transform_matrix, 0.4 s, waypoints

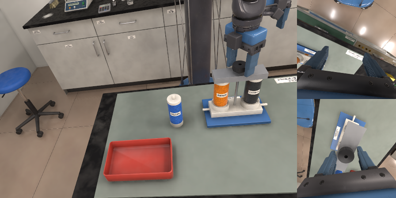R 688 -218 203, 0 0 -100, 96 27 0, 57. L 519 -12 196, 0 0 -100, 0 100 0, 94. Camera 1149 -540 594, -74 7 -67, 24 96 -17
right matrix: -0.266 0.964 0.002 0.688 0.964 0.266 -0.001 -0.218 -0.001 0.001 -1.000 0.203; gripper: 0.057
left matrix: -1.000 0.000 -0.001 0.519 0.000 1.000 0.000 -0.012 0.001 0.000 -1.000 0.196; gripper: 0.094

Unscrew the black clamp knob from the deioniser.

right matrix: 0.533 0.846 0.001 0.688 0.846 -0.533 0.000 -0.218 0.000 0.001 -1.000 0.202
left matrix: -1.000 0.000 0.000 0.519 0.000 1.000 0.000 -0.012 0.000 0.000 -1.000 0.196
